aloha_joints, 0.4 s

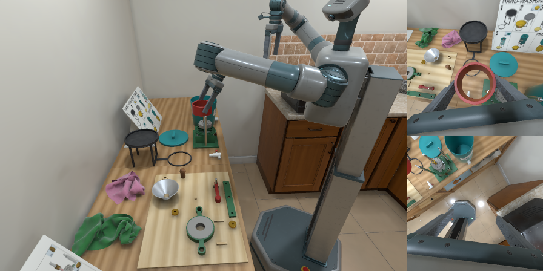R joints 121 55 -79 126 -53 108 -91, 396 -274 515, 0 0 -100, -19 -98 0, 128. L joints 105 22 -108 108 -103 94 -49, 633 141 296, 34 36 -87, 72 -70 -1, 107. Torso joints 845. Base. Camera 93 1114 771, 41 -76 -51, -88 -47 -1
[1.835, 0.377, -1.881, 1.889, -1.793, 1.642, -0.852, 0.84, 2.108, 0.968, -1.371, 2.192, -0.928, 1.884, -1.593, 1.00, 0.845, 0.000, 0.000, 0.000]

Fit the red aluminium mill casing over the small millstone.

[1.842, 0.184, -1.826, 1.669, -1.785, 1.584, -1.077, 0.76, 2.108, 0.969, -1.371, 2.194, -0.927, 1.883, -1.592, 1.00, 0.845, 0.000, 0.000, 0.000]
